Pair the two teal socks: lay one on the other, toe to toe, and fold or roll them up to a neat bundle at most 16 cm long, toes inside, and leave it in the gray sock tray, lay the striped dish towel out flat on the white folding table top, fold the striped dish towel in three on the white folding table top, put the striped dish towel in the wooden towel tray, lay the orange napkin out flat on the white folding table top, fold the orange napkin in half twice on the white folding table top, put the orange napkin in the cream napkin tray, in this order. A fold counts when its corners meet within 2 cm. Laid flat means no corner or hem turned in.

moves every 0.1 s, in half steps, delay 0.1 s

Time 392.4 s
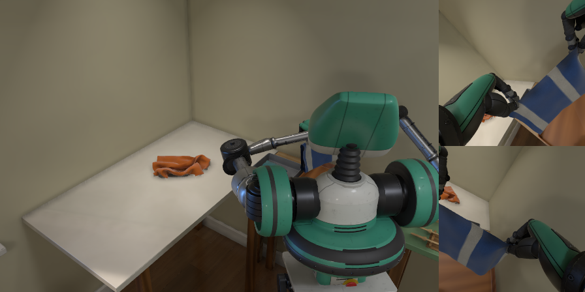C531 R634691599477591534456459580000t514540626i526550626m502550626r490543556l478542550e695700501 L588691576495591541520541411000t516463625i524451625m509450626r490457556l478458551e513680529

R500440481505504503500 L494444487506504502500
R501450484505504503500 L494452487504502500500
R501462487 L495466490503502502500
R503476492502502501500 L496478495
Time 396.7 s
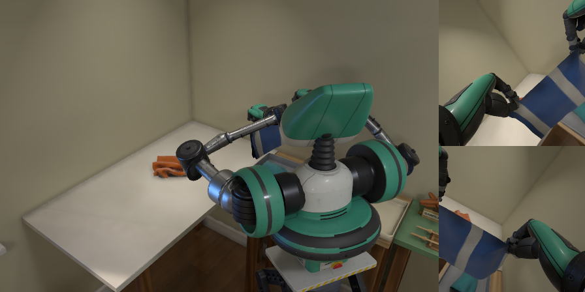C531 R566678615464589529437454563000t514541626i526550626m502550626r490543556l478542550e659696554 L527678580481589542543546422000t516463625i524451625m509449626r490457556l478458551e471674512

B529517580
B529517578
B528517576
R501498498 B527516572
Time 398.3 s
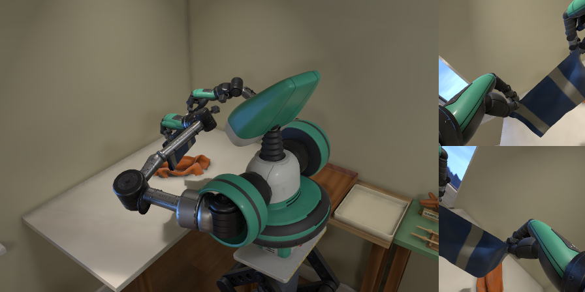C531 R471677608455589509415454526000t514541626i525550626m502550626r490543556l478542550e581696598 L452677560464589528575546452000t516463625i524451625m509449626r490457556l478458551e435674474

hold
hold
hold
hold
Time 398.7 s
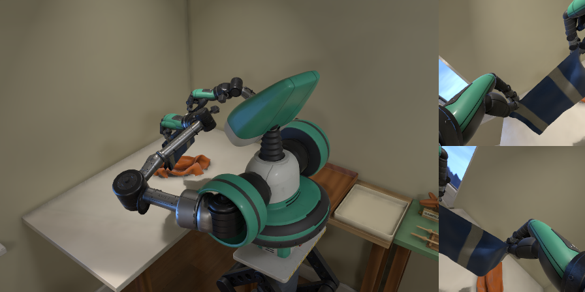C531 R470677608455589509415454526000t514541626i525550626m502550626r490543556l478542550e581696598 L452678560464589528575546452000t516463625i524451625m509449626r490457556l478458551e435674474

hold
hold
hold
hold
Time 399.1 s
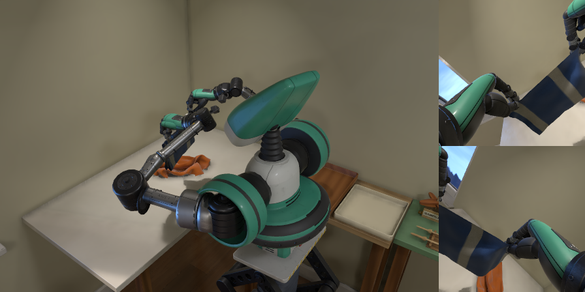C531 R470677608455589509415454526000t514541626i525550626m502550626r490543556l478542550e581696598 L452678560464589528575546452000t516463625i524451625m509449626r490457556l478458551e435674474

R499500497 L499500497
R491502485500504500500 L485502486500504500500
R481504466501510498500 L468504472498510499500
R471508445499514497500 L452506457499514497500
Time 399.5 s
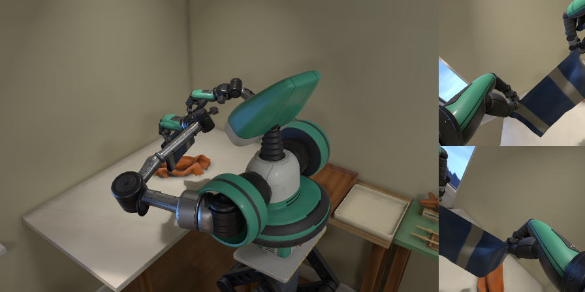C531 R469678606455589510416454528000t514541626i525550626m502550626r490543556l478542550e580697598 L451678558465589529574545450000t516463625i524451625m509449626r490457556l478458551e434675472

R466510431499516497500 L439508446499518497500
R468510424499520497500 L437510443499520497500e480518384
R472510425499520497500 L442512443499520497500
R479510429499520497500 L448510447498520499500
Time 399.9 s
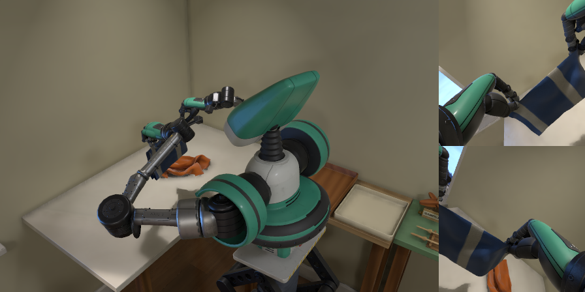C531 R463680592459590516419456540000t514541626i525549625m502550626r490543556l478542550e569699598 L438680547470590532567544440000t516463625i524451625m509449626r490457556l478458551e429679451

R485510435499518497500 L456510455498520499500
R490508449501514498500 L466508464498516499500
R493506462501510498500 L479506474498510499500
R498504482498506499500 L489504488500506500500
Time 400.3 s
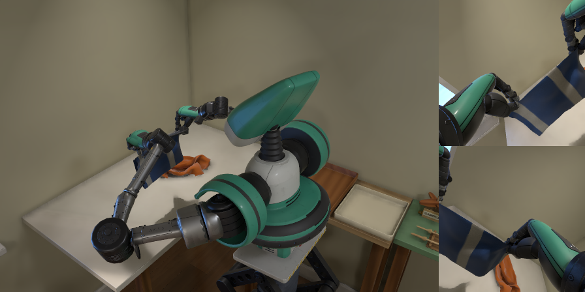C531 R460682579462590521424457549000t514541626i525549625m502550626r490543556l478542550e556700597 L430682538475590535559542432000t516463625i524451625m509449626r490457556l478458551e430681431

hold
R502500501
hold
hold
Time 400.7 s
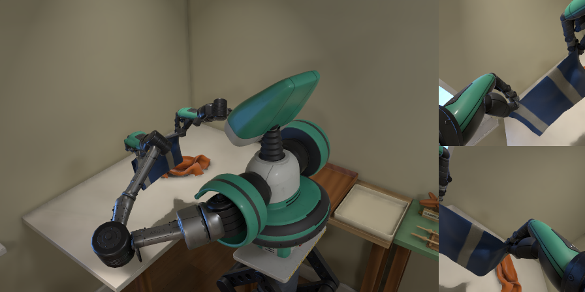C531 R460683578463591521425458551000t514541626i525549625m502550626r490543556l478542550e553700596 L429683537476590535558543430000t516463625i524451625m509449626r490457556l478458551e431682427

hold
hold
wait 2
R478442519 L476442518
R467406529 L465408525e488462547
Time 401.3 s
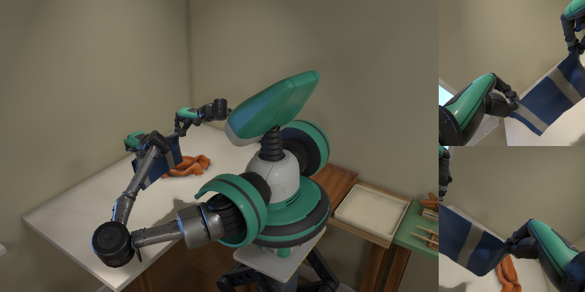C531 R459682578463591520425458551000t514541626i525549625m502550626r490543556l478542550e550698596 L428682538476591535558542430000t516463625i524451625m509450626r490457556l478458551e430680430

R513504492 L512506489
R561610454 L558610452
R520526487e522514502 L517526485500500500500
R459404533 L458402532e486464555
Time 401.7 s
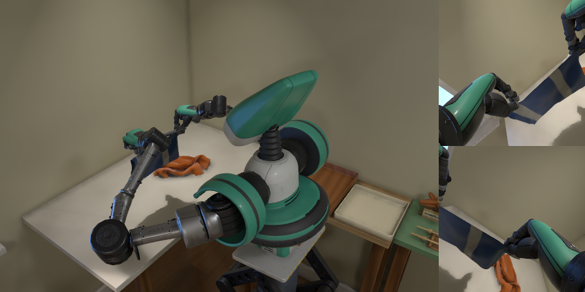C531 R461684577463591520425458551000t514541626i525550626m502550626r490543556l478542550e554701596 L430684536476591535558542431000t516463625i524451625m509450626r490457556l478458551e431682426

R483476511 L486474510
R539596466 L542596465
R515526488 L514524490
R463402531 L459398533e485464560
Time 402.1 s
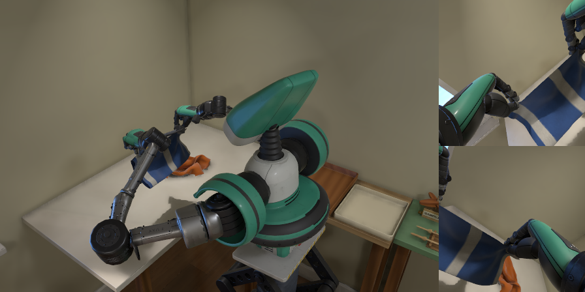C531 R462686576464591520424459550000t514541626i525549625m502550626r490543556l478542550e553700596 L431686535477591534558541430000t516463625i524451625m509450626r490457556l478458551e431682427

R490474508 L491472511
R543602463 L548604467
R532568473e547534502 L536572473
R489466510 L492470509e495488516
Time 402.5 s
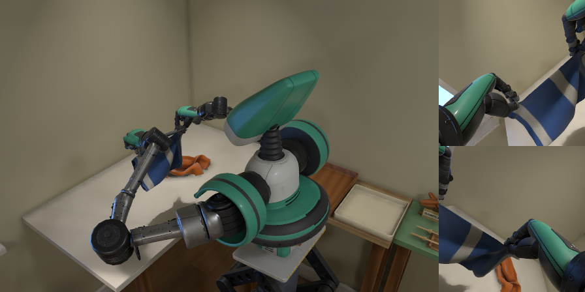C531 R462686576463591520425458551000t514541626i525549625m502550626r490543556l478542550e555702595 L430685536476591535558542430000t516463625i524451625m509449626r490457556l478458551e431682426

R474448521 L475450520
hold
L495500504
hold
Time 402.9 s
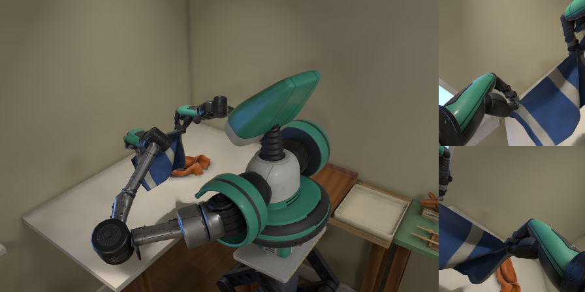C531 R459681578463591520425458551000t514541626i525549625m502550626r490543556l478542550e552698596 L429680537476591535558542430000t516463625i524451625m509449626r490457556l478458551e430680428

hold
hold
hold
hold
